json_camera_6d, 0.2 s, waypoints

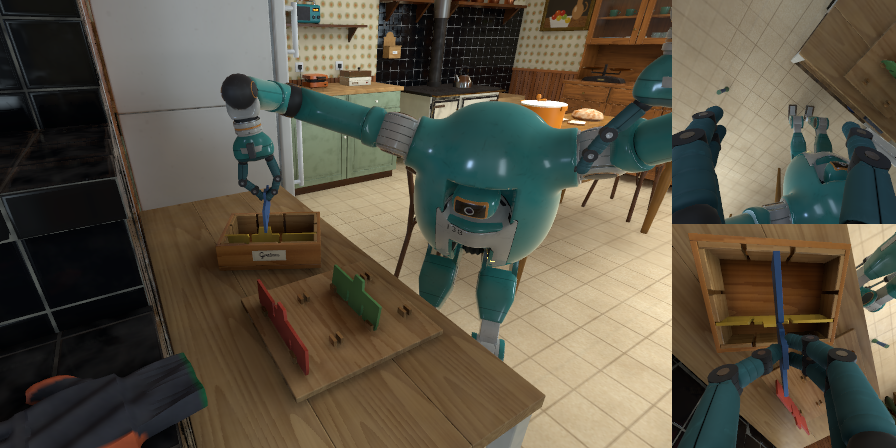R -170 -72 891, 14 88 46, 98 -17 3, 0, tips 0 -9 144, 12 8 145, -12 8 145. L 429 -73 516, 0 90 44, -91 -19 38, 126, tips 0 75 145, 12 -74 147, -12 -74 147. Camera 512, 0 -90 -44
{"right": {"position": [-0.170, -0.072, 0.891], "rotation": [-0.105, -0.447, 0.889, 0.984, -0.174, 0.029], "gripper": 0.000, "thumb": [0.000, -0.009, 0.144], "index": [0.012, 0.008, 0.145], "middle": [-0.012, 0.008, 0.145]}, "left": {"position": [0.429, -0.073, 0.516], "rotation": [-0.419, 0.401, -0.815, -0.908, -0.186, 0.376], "gripper": 0.126, "thumb": [0.000, 0.075, 0.145], "index": [0.012, -0.074, 0.147], "middle": [-0.012, -0.074, 0.147]}}

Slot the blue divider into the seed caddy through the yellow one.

{"right": {"position": [-0.217, -0.070, 0.929], "rotation": [-0.052, -0.457, 0.888, 0.990, -0.143, -0.016], "gripper": 0.000, "thumb": [0.000, 0.013, 0.131], "index": [0.012, -0.010, 0.137], "middle": [-0.012, -0.009, 0.137]}, "left": {"position": [0.429, -0.073, 0.516], "rotation": [-0.422, 0.400, -0.814, -0.907, -0.186, 0.379], "gripper": 0.126, "thumb": [0.000, 0.075, 0.145], "index": [0.012, -0.074, 0.147], "middle": [-0.012, -0.074, 0.147]}}
